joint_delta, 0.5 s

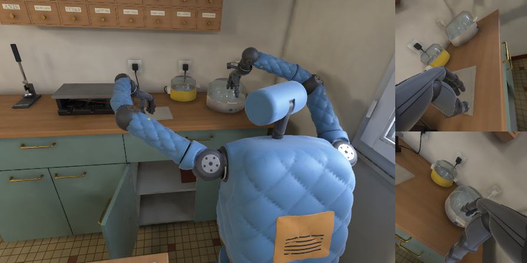R joints 144 5 -82 77 -93 97 -109, 583 39 1063, 0 0 -100, 100 0 0, 96, tips 17 -13 122, 29 106 124, 6 107 125, -18 107 121. L joints -25 121 42 63 145 -72 -58, 640 470 927, 3 -3 -100, -65 76 -4, 24, tips 16 -26 123, 25 -67 125, 6 -67 125, -14 -68 121. Torso joints 127. Camera -451 408 1462, 84 -16 -51, -16 -99 5

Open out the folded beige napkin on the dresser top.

L488498501503501511494501t500500500i501500500m500500500r500499500
